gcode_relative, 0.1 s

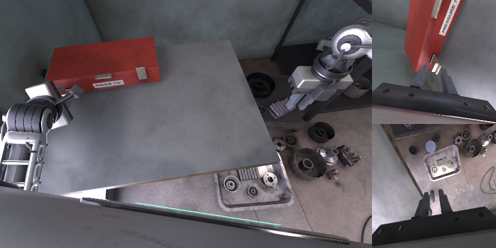R 449 -259 81, 0 0 -100, 12 -99 0, 24. L 400 430 58, 71 39 -59, -50 -30 -81, 34. Base. Head 8 60. Camera 106 9 496, 49 7 -87, 14 -99 0

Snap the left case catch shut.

T2 G91 G1 X1.6 Y-0.4 Z-1.2
